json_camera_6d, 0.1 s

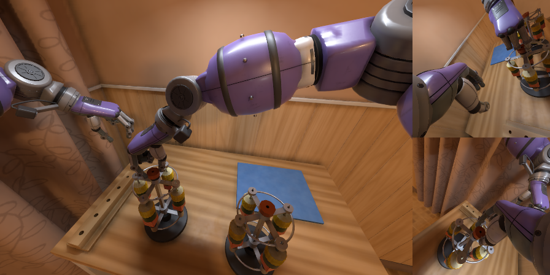R -137 86 384, 0 82 57, -100 -2 3, 9, tips 2 30 125, 26 64 126, 7 44 70, -10 41 62. L -276 -5 476, 10 74 67, -92 32 -22, 39, tips 15 -20 124, 24 -74 125, 7 -74 125, -10 -40 66. Base. Camera 529, 0 -82 -57
{"right": {"position": [-0.137, 0.086, 0.384], "rotation": [-0.035, 0.567, -0.823, -0.999, -0.021, 0.029], "gripper": 0.009, "thumb": [0.002, 0.030, 0.125], "index": [0.026, 0.064, 0.126], "middle": [0.007, 0.044, 0.070], "ring": [-0.010, 0.041, 0.062]}, "left": {"position": [-0.276, -0.005, 0.476], "rotation": [0.374, 0.593, -0.713, -0.922, 0.319, -0.219], "gripper": 0.039, "thumb": [0.015, -0.020, 0.124], "index": [0.024, -0.074, 0.125], "middle": [0.007, -0.074, 0.125], "ring": [-0.010, -0.040, 0.066]}, "base": [0.000, 0.000, 0.000]}

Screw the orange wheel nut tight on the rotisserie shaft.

{"right": {"position": [-0.136, 0.086, 0.385], "rotation": [-0.037, 0.568, -0.823, -0.999, -0.022, 0.030], "gripper": 0.000, "thumb": [0.014, 0.035, 0.123], "index": [0.019, 0.058, 0.123], "middle": [0.007, 0.044, 0.070], "ring": [-0.010, 0.041, 0.062]}, "left": {"position": [-0.276, -0.005, 0.477], "rotation": [0.374, 0.593, -0.713, -0.922, 0.319, -0.219], "gripper": 0.039, "thumb": [0.015, -0.020, 0.124], "index": [0.024, -0.073, 0.125], "middle": [0.007, -0.073, 0.125], "ring": [-0.010, -0.040, 0.065]}, "base": [0.000, 0.000, 0.000]}
